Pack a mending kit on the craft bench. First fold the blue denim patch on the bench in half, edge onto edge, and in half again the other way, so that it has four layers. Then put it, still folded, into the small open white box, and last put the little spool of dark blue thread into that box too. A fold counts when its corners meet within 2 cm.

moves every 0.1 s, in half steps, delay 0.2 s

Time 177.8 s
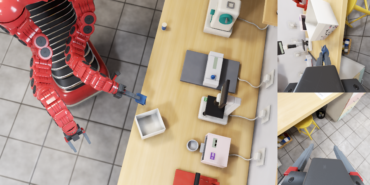C571 R437898310525588459415500448070e391857373 L509895375581555481445583502004e423879424

L519428474481480529500
L524440463482482531500
L528452454484484532500
L532458447483486534500
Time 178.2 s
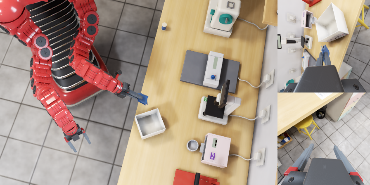C571 R437898310525588459415500448070e391857373 L512881371574565484433573485004e431864414

L533464445484488535500
L536468445484488535500
L538476441484488535500
L542494432485488533500
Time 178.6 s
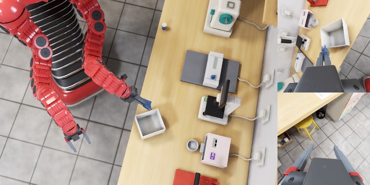C571 R437898310525588459415500448070e391857373 L517874361562577484423557472004e449850408

L545510427484488532500
L541518433484490528500
Re506502499 L529516448485492523500e558428480
Re506500499 L513508468489496514500e528454487
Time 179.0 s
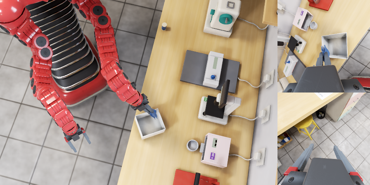C571 R437898310525588459415500448070e391857373 L525874349548586484417540462004e472833404

L503502485493498507500e510480492
Le501500496
hold
R499498502 L497498501
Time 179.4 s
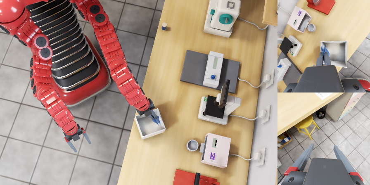C571 R437898310525588459415500448070e391857373 L529875344542589480415531457004e479823402

L499498502
hold
hold
L499500504
L497518508501498498500
